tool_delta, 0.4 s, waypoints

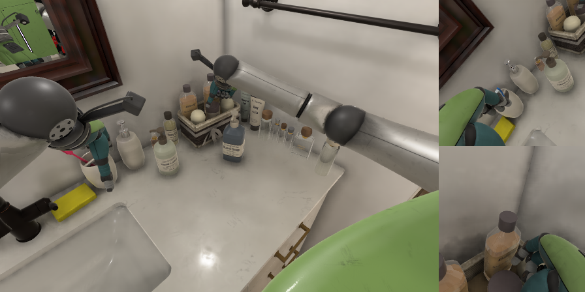R -31 420 733, -39 91 17, 40 0 92, 40, tips 15 9 124, 15 84 125, 6 44 74, -10 39 64, -21 39 59. L -234 333 325, 0 100 0, 38 0 -92, 96, tips 15 12 123, 21 -106 124, 4 -106 125, -13 -107 122, -28 -104 102. Camera 571, -1 66 75, 100 2 0

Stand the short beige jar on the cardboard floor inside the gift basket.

R509486422500500500501t500499500i500500500m500500500r500501502l500500501 L500500500
